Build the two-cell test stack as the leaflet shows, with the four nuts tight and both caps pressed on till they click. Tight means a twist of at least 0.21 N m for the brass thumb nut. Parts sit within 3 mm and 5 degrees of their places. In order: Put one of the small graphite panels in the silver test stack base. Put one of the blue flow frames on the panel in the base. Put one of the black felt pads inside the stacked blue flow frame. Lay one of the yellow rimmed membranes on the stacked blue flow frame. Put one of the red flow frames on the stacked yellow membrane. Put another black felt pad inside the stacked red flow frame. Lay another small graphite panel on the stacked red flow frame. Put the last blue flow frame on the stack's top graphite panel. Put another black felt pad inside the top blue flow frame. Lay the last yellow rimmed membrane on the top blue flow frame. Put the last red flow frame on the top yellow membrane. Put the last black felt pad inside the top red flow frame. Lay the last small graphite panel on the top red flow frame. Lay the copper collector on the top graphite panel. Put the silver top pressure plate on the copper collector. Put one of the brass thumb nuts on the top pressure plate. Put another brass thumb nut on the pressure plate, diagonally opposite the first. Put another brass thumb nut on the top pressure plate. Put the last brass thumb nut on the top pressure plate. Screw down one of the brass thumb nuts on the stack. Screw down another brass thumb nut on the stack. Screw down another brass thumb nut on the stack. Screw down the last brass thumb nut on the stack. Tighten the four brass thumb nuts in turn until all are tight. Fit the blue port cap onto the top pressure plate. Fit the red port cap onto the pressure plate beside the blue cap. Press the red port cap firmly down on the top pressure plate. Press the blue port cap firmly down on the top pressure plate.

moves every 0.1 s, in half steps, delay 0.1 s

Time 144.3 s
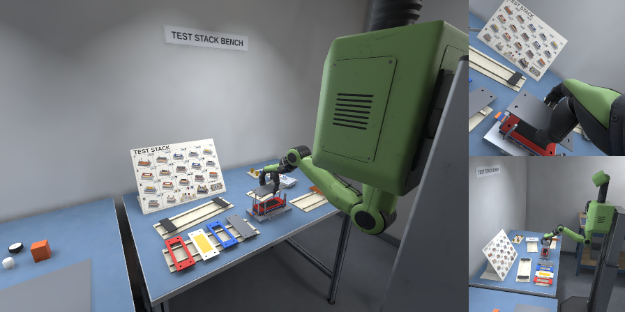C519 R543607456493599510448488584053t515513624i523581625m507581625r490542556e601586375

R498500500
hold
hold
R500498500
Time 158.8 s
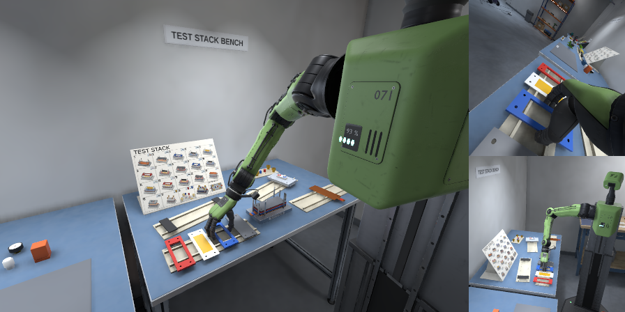C519 R491633416499600499415498448055t515513625i524582625m507582625r490540564e549527450

Rt501515498i499492499m500491498r500500497
R500498500500500498500t500514499i500491500r500500497
R500494498499500496500m500491499
R500488498500500492500r500500497
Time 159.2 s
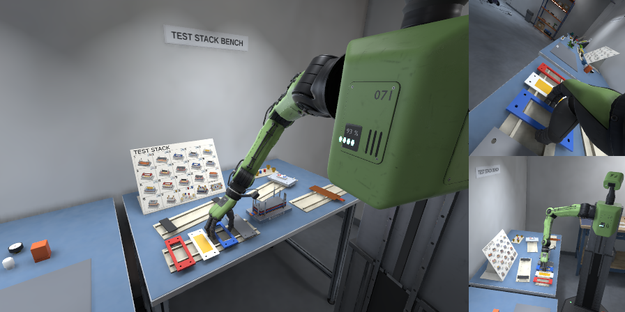C519 R491633416500600499415499448053t515512624i524581625m507581625r490540561e548526451

R498484500501498487500
R498482499502492489500
R498486499499484494500t501516498i499494499m500493499r500501498
R500490498496478501500
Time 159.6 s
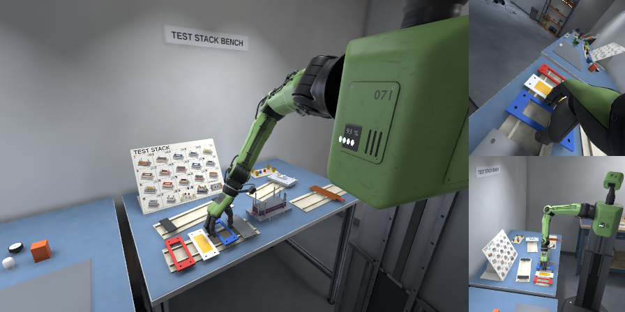C519 R491629415507600499418505442053t515512625i524580626m506581625r490541559e539519452

R500492500497476505500
R497494488498480511500r500501498
R491500471502492518500
R481500447504508524500
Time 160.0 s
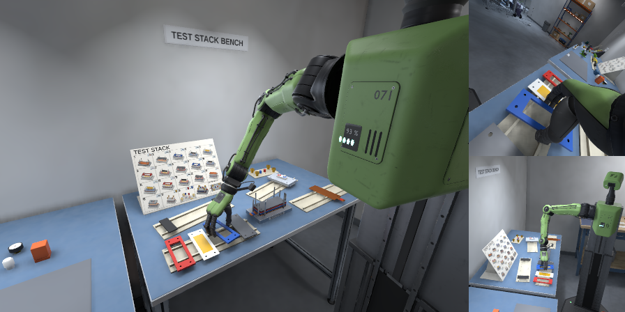C519 R489629413499600499427499432053t515513624i523581625m507581626r490542556e541520452

R471494421502522526500
R463488406500530527500
R460484401498532525500
R458482401496532519500
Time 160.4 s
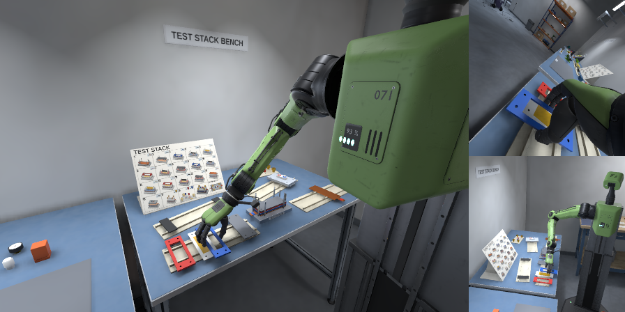C519 R482626394480598502416484448053t515513624i523581625m507581626r490542556e559541444

R456478401497530513500
R457476403496526509500
R455472404495522503500
R455470406494518499500
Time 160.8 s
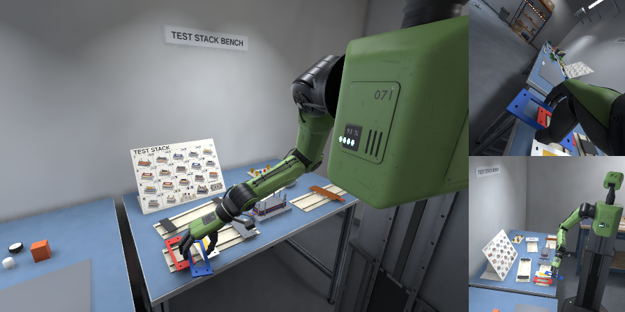C519 R472621374474597504409477466053t515513624i523581625m507581626r490542556e568568419

R455468406495512497500
R456468408494506493500
R458464407492504492500
R461464406491500490500
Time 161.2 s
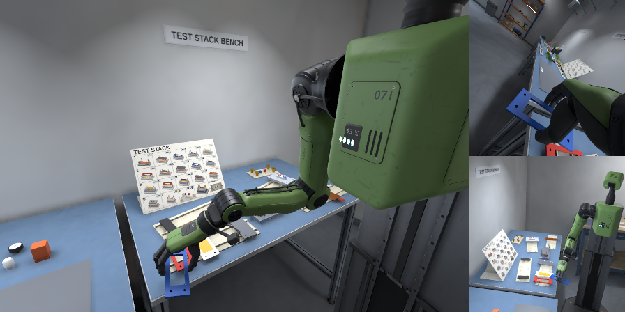C519 R462614353479598501406480473053t515513624i523581625m507581626r490542556e561583391

R466462407493494489500
R471468422494494491500
R481476445496494493500
R491486469499496494500
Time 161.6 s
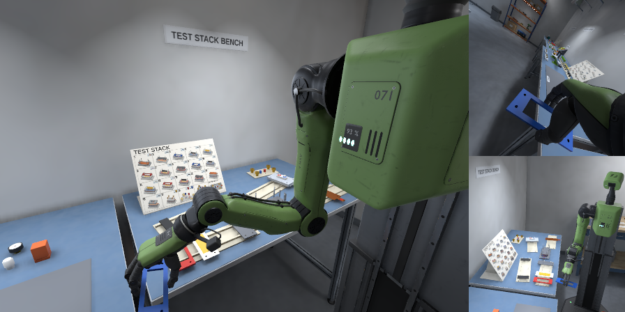C519 R456607337486599497406485470053t515513624i523581625m507581626r490542556e550586372

hold
R501498496498500500500
hold
R500500500t500515498r500501500
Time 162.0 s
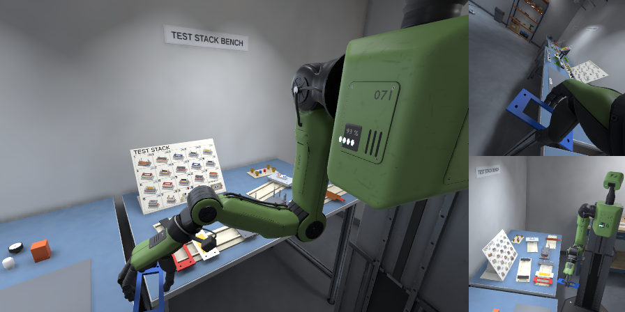C519 R456606335487599496406486470053t515513624i523581625m507581626r490542556e549586370

B500500498
B500500493
B501500485
B501500477
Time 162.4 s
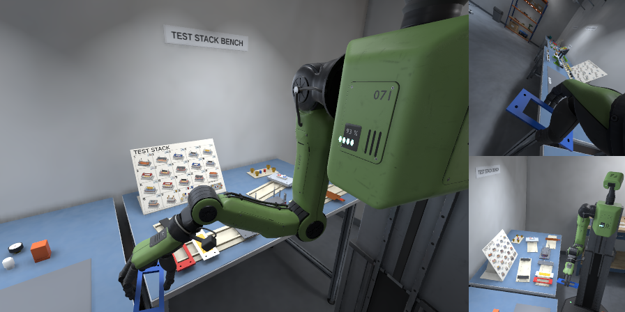C519 R456606338486599496405486472053t514513624i523581625m507581626r490543556e550586370

B501500469
B501500462
R502500501 B502500455
B502500449
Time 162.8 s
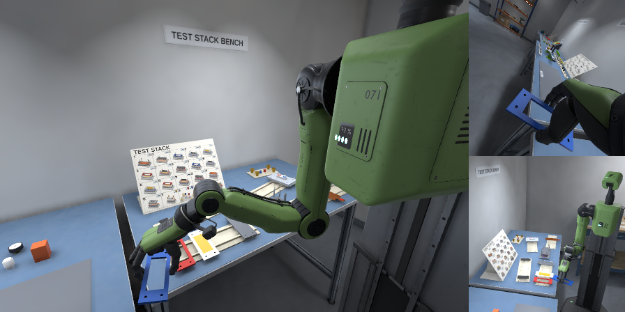C519 R456607351486599498403486482053t514513624i523581625m507581626r490543556e554586373

R500500502500500500500 B502500443
B503500438
B503500433
B503500428
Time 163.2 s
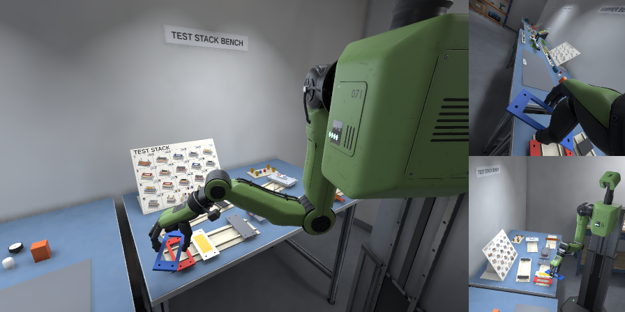C519 R461607374486599500401486501053t514513624i523581625m507581626r490543556e560586377

B503500424
B503500421
B503500419
B503500417
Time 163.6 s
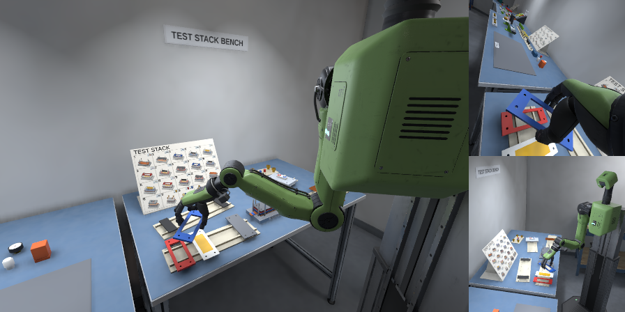C519 R472607400486599504404486524053t514513624i523581625m507581626r490543556e570586380

B503500416
B504500415
B504500417
B503500418
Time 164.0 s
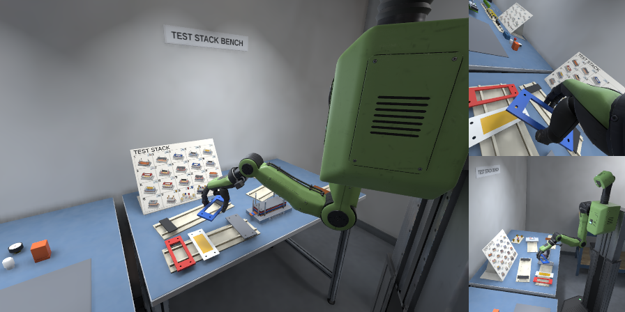C519 R490607425488599507413486547053t514513624i523581625m507581626r490543556e580586381

B503500420
B503500423
B503500426
B503500431
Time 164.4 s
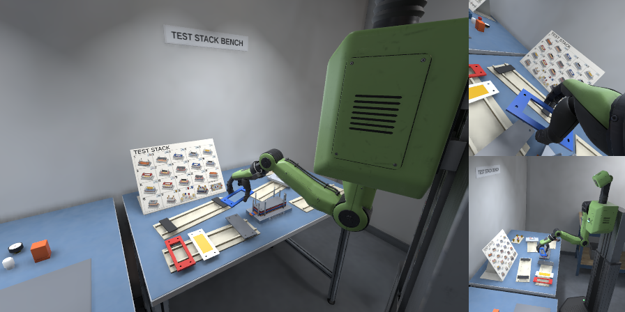C519 R513607443490599510426486566053t514513624i523581625m507581626r490543556e590586379

B503500435
B503500440
B502500447
B502500453
